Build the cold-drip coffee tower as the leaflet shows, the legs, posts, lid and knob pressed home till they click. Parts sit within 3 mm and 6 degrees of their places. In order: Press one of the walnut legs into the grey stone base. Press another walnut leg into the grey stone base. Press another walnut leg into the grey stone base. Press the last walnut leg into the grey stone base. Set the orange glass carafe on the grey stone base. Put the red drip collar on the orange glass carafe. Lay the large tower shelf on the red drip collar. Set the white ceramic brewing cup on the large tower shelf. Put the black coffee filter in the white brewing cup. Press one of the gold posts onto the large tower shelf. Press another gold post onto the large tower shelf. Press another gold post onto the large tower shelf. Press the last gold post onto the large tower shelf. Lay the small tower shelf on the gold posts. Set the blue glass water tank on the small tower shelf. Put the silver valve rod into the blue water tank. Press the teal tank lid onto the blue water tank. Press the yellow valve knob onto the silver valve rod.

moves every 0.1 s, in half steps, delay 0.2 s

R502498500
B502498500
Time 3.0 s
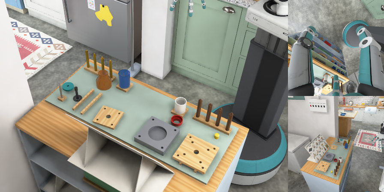C545 R558761675500600500569500428158t500410647i585472647m553573647r447573647l415472647e635636652

B506493500
B511486500
B517478500
B523471500
B527465500
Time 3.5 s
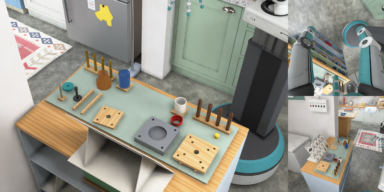C545 R553760675500600500569500428158t500410647i585472647m553573647r447573647l415472647e631636652

B531460500
B535455500
B539451500
B541449500
B542447500
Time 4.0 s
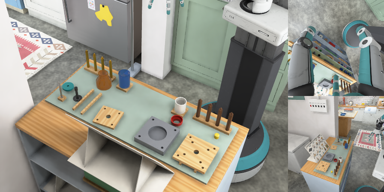C545 R526760679500600500569500428158t500410647i585472647m553573647r447573647l415472647e606636656

B542446500
B543446500
B542447500
B540448500
B538452500
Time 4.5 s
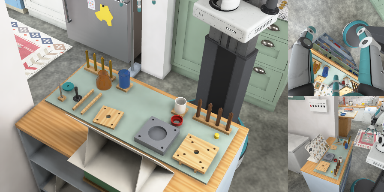C545 R489761685500600500569500428158t500410647i585472647m553573647r447573647l415472647e570636661

B535456500
B531461500
B527466500
B522472500
R504498500 B516479500
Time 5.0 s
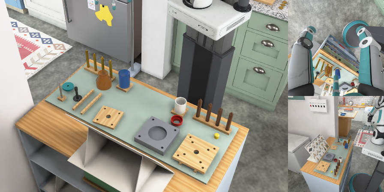C545 R458761689500600500569500428158t500410647i585472647m553573647r447573647l415472647e538636666

B511486500
B506493500
hold
hold
hold
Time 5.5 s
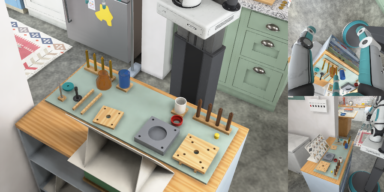C545 R447761691500600500569500428158t500410647i585472647m553573647r447573647l415472647e525636668

hold
R495502478
R491504452500498500500
R488508425500496500500
R485512409500494500500
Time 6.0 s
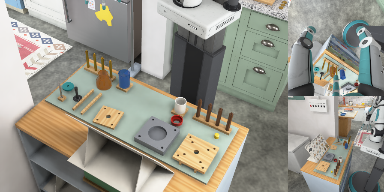C545 R447761687500600500569500428158t500410647i585472647m553573647r447573647l415472647e525636667

R482512401500494500500
R480510399
R478510401498496500500
R480508403498494500500
R488510403498494502500
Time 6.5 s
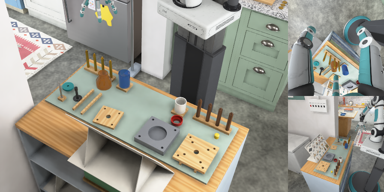C545 R442764662500600501572500431158t500410647i585472647m553573647r447573647l415472647e521637660

R498512402498494502500
R504514404498494500500
R509514407498496500500
R517516409498494500500
R527516410498494500500
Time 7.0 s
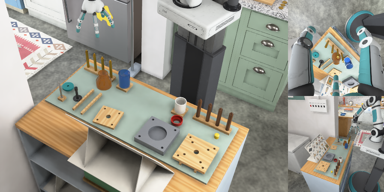C545 R440768635500600501576500435158t500410647i585472647m553573647r447573647l415472647e517639652

R535516414500494500500
R541516417500494500500
R549516419498492500500
R553518419498492500500
R553518419498494500500
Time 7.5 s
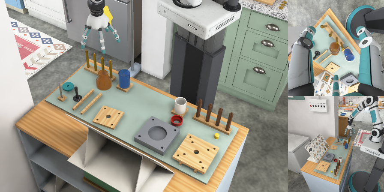C545 R449773611500600501579501439158t500410647i585472647m553573647r447573647l415472647e517641642

R553520419498494500500
R551520419498494500500
R549518421498494500500
R538512438498494500500
R528508458
